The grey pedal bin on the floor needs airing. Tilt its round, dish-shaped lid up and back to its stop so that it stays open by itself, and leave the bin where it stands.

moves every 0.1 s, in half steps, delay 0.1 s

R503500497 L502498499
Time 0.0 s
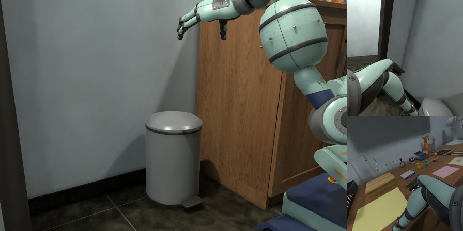C516 R704451589427566516523501597096t515488623i521606624m504606625r487607622e782478521 L518496452484566574599515508096t515512623i521394624m504394625r487393622e584539387

Lt507496501i500497499m500499500
Lt537474501i501491496m500491499r500496499
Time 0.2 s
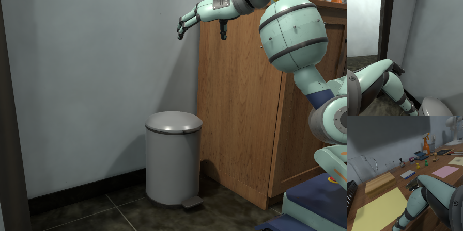C516 R704451588427566516523501597096t515488623i521606624m504606625r487607622e782479521 L518496452484566574599515508096t517511623i521394624m504394625r487393622e584539387

Lt557443487i503475486m500478495r499487495
Lt548419466i505470479m500462483r497472485
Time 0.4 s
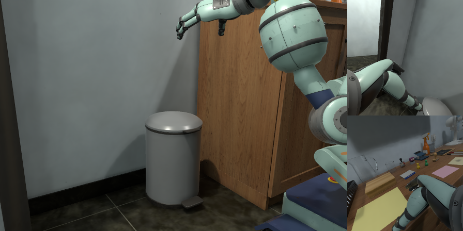C516 R704451588427566516523501597096t515488623i521606624m504606625r487607622e782479521 L518496452484566574599515508088t554486623i522384620m504383624r487388620e584539387

Lt508414454i504473478m500466480r496470480
Lt485441465i503485485m501479484r496480485
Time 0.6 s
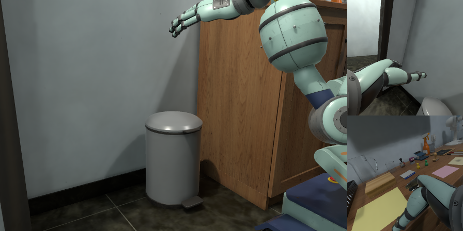C516 R704451589427566516523501597096t515488623i521606624m504606625r487607622e782479521 L518496452484566574599515508052t579427592i525365606m504355610r485366608e584539387

Lt480471483m501492492r498491491
Lt488491496m500497497r499496495
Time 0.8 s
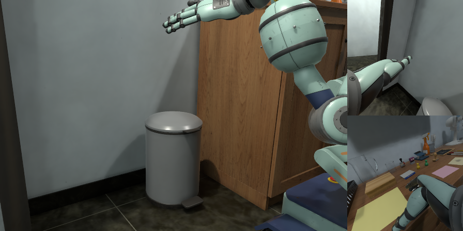C516 R704451589427566516523501597096t515488623i521606624m504606625r487607622e782479521 L518496452484566574599515508033t565403577i526360602m504349604r483358601e584539387

Lt493496498
L504506502500502503500m500499499
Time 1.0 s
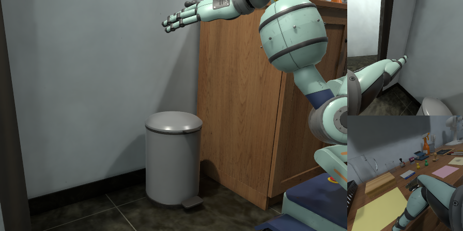C516 R704451589427566516523501597096t515488623i521606624m504606625r487607622e782479521 L518496452484566574599515508029t558397575i527360601m504347602r482356598e584539387

L507518508497506505500
L513534518492510512500
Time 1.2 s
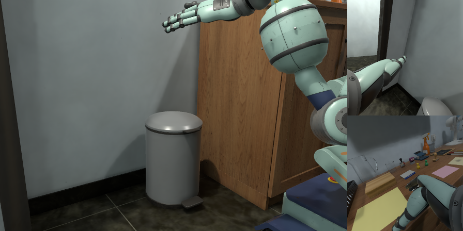C516 R704451589427566516523501597096t515488623i521606624m504606625r487607622e782479521 L519498453484566573598517506028t556396574i527360601m504347602r482355597e586539386

L519550528489514518500
L523562536487518522500
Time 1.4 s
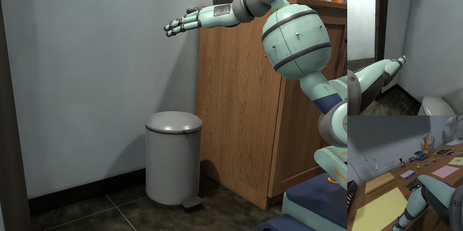C516 R704451589427566516523501597096t515488623i521606624m504606625r487607622e782479521 L521504457484569571597523500028t556396574i527360601m505346602r482355597e592541385

L526568539487520525500
R500498497 L529572539487520525500
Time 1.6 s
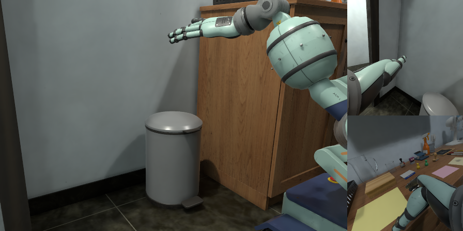C516 R704451589427566516523501597096t515488623i521606624m504606625r487607622e782479521 L522509460483570569595530493028t556396574i527360601m505346602r482355597e595542383

L530574540486520523500
L530574540486520523500i500497496
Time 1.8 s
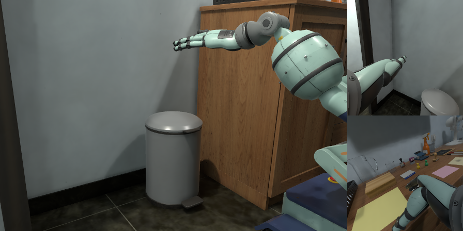C516 R704451588427566516523501597096t515488623i521606624m504606625r487607622e782479521 L525518464482573566591538484028t556396574i527360601m505346602r482355597e602543381

L529574539487520525500
L529574539487520525500
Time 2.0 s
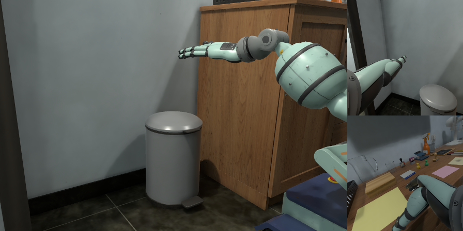C516 R704451588427566516523501597096t515488623i521606624m504606625r487607622e782479521 L529528470479575563584546472028t556396574i526360601m505346602r482355597e609543377

L531576539486520523500
L531576539486520523500
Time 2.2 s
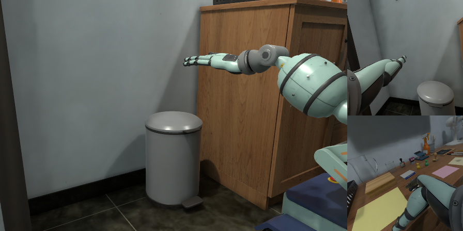C516 R704451588427566516523501597096t515488623i521606624m504606625r487607622e782479521 L531534473478576561579551466028t556396574i526360601m505346602r482355597e610542376

L531576539486520523500
L531578539486520523500
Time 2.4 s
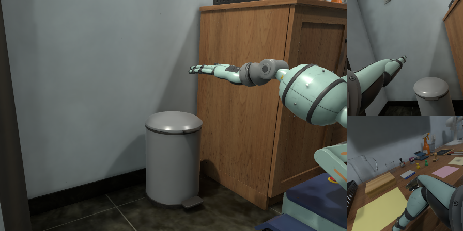C516 R704451588427566516523501597096t515488623i521606624m504606625r487607622e782479521 L535543478475578558571555457028t556396574i526360601m505346602r482355597e612542375

L533580538486520523500
L532576536486520523500
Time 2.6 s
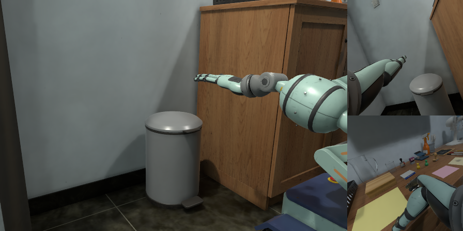C516 R704451588427566516523501597096t515488623i521606624m504606625r487607622e782479521 L538552482472579555563558448028t556396574i526360601m505346602r482355597e613542374

L530572535487520522500
L525560529490516519500
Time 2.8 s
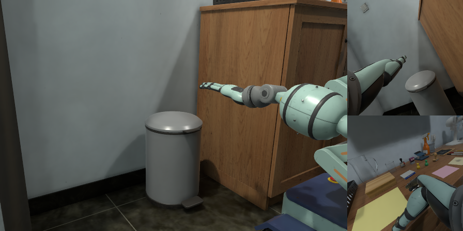C516 R704451588427566516523501597096t515488623i521606624m504606625r487607622e782479521 L541561486469579553553560441028t556396574i526360601m505346602r482355597e612542375

L519544518493510514500
L512524511495506507500
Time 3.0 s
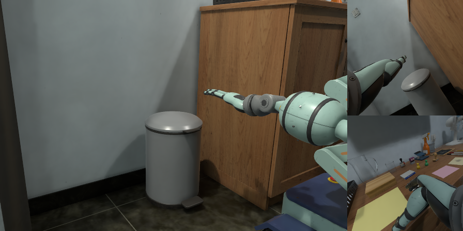C516 R704451588427566516523501597096t515488623i521606624m504606625r487607622e782479521 L543567489467579552546562436028t556396574i526360601m505346602r482355597e612542376

hold
hold
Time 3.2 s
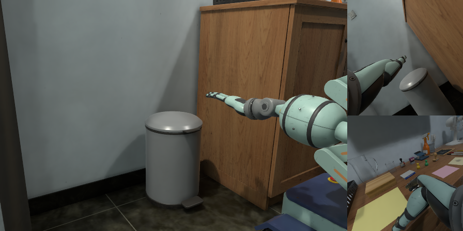C516 R704451588427566516523501597096t515488623i521606624m504606625r487607622e782479521 L544569490466579551543562434028t556396574i526360601m505346602r482355597e612543376

hold
hold
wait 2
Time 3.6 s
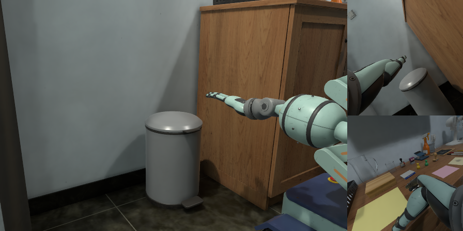C516 R704451588427566516523501597096t515488623i521606624m504606625r487607622e782479521 L544569490466579551543561434028t556396574i526360601m505346602r482355597e611543376

L500498497
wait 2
L500500500
L498516504
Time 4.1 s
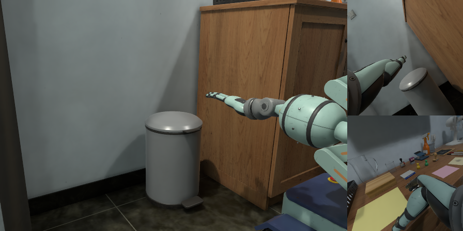C516 R704451588427566516523501597096t515488623i521606624m504606625r487607622e782479521 L544569490466579551543561434028t556396574i526360601m505346602r482355597e611542376

L494536508
L488564513
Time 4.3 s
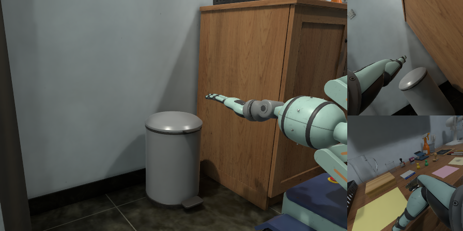C516 R704451588427566516523501597096t515488623i521606624m504606625r487607622e782479521 L544572491467579551543561434028t556396574i526360601m505346602r482355597e611543377

L485584516
L485596516499500498500
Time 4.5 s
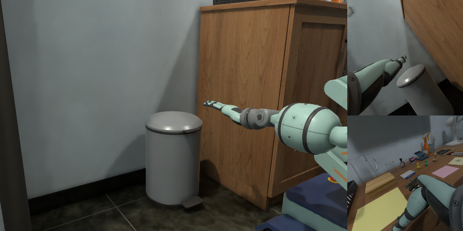C516 R704451588427566516523501597096t515488623i521606624m504606625r487607622e782479521 L541582493466579551543561434028t556396574i526360601m505346602r482355597e610544382

L486600515497500500500
L488600513497500500500
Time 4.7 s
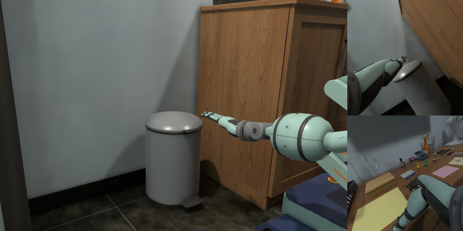C516 R704451588427566516523501597096t515488623i521606624m504606625r487607622e782479521 L540591494467579551544561434028t556396574i526360601m505346602r482355597e609545384

L491596514
L488584516
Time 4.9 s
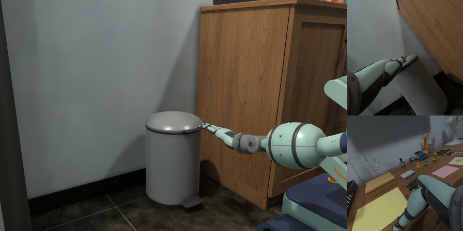C516 R704451588427566516523501597096t515488623i521606624m504606625r487607622e782479521 L539602495467580550544560433028t556396574i526360601m505346602r482355597e607546389

L487568519
L485548526499500498500
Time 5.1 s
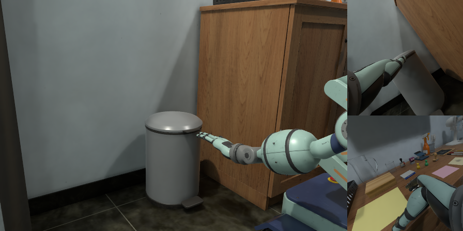C516 R704451588427566516523501597096t515488623i521606624m504606625r487607622e782479521 L537612498467580550544560433028t556396574i526360601m505346602r482355597e603547399

L482532529
L480514528
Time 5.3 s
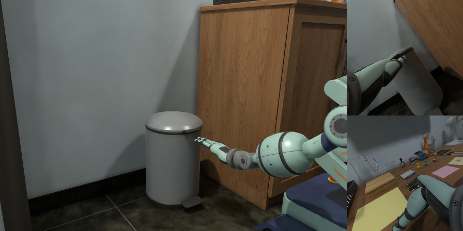C516 R704451588427566516523501597096t515488623i521606624m504606625r487607622e782479521 L535616501467580550544560433028t556396574i526360601m505346602r482355597e602547402

L482498529
L486484523
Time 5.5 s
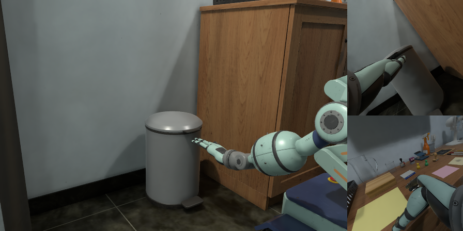C516 R704451588427566516523501597096t515488623i521606624m504606625r487607622e782479521 L532617505467580550544560433028t556396574i526360601m505346602r482355597e598546409

L491474514
L495466507
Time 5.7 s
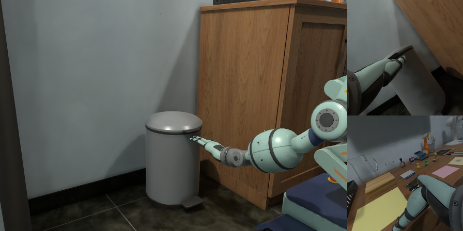C516 R704451589427566516523501597096t515488623i521606624m504606625r487607622e782479521 L531614506468580550544560433028t556396574i526360601m505346602r482355597e597546409

L498464501
L500458500
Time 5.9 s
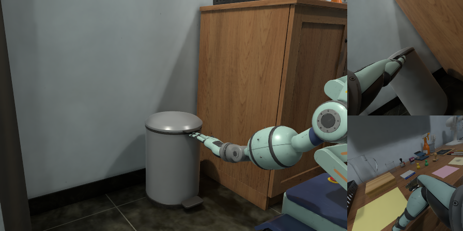C516 R704451588427566516523501597096t515488623i521606624m504606625r487607622e782479521 L531611507468581550544559433028t556396574i526359601m505347603r482355597e598546407

L497446505
L491432514500498500500
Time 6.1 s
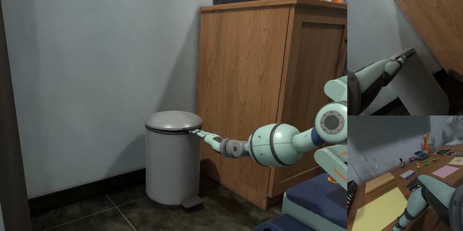C516 R704451589427566516523501597096t515488623i521606624m504606625r487607622e782479521 L531607507468581550544559433028t556396574i526359601m505348603r482355597e598546406

L486420523
L481406530497498500500
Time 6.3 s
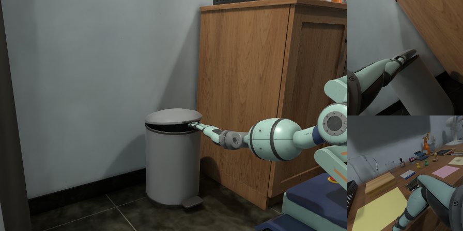C516 R704451588427566516523501597096t515488623i521606624m504606625r487607622e782479521 L530600509467581549545559433028t556396574i526359601m505348604r482355597e598546404

L479398534496498498500m499498497
L478394538497498497500m499497497
